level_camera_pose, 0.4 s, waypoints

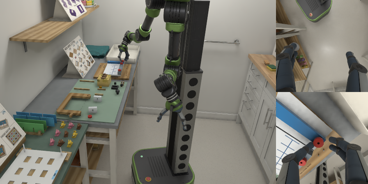R -114 869 2343, 0 100 0, 74 0 67, 39, tips 0 -30 146, 12 26 147, -12 26 146. L 204 781 1160, -1 100 6, 88 4 -47, 126, tips 0 75 145, 12 -74 147, -12 -74 147. Base. Camera 949, 1 46 89, 100 -3 0
R471717836500600500574500567039t500500500i500500500m500500500 L551695540499600506588504453126t500500500i500500500m500500500 B500500500

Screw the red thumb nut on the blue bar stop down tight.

R469718835501600503555497584037t500502500
